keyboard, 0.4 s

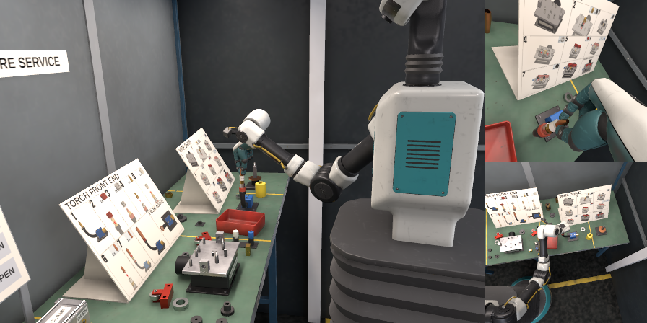R -20 417 1358, -1 100 -1, -42 0 91, 0, tips 14 36 124, 17 57 126, 7 44 63, -10 42 56, -22 41 52. Base. Camera 600, -1 27 96, 100 4 0

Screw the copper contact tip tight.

> s1 e46 ring 0 2 -1
